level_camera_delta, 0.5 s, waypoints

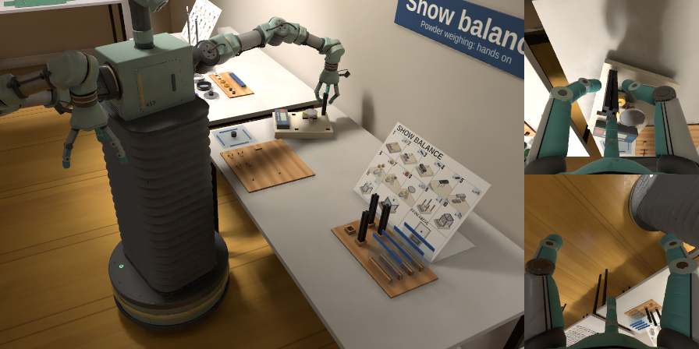R -428 661 1026, 0 100 0, 77 0 64, 142, tips 0 -82 147, 71 41 147, -71 41 147. L 315 915 1920, -4 100 3, 75 5 -66, 36, tips 0 26 147, 22 -13 147, -22 -13 146. Base. Camera 1029, 1 58 82, 100 -2 0

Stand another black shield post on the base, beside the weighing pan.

R500500500500500500500 L499442467499497500500t500500500i500500500m500500500 B500500500
